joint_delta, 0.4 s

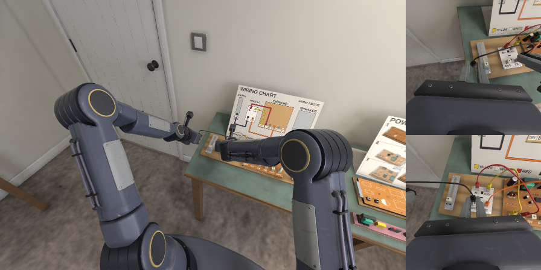R joints -36 61 -3 88 -98 27 106, 592 111 103, 69 15 -71, 21 -98 0, 11. L joints 23 33 12 108 0 -4 -37, 584 263 122, 68 -18 -71, -25 -97 0, 16. Torso joints 480. Base. Camera 48 31 735, 65 25 -72, 36 -93 0

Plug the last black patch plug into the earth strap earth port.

R491543495476504540553489 L402509402510560455527484 B500500500
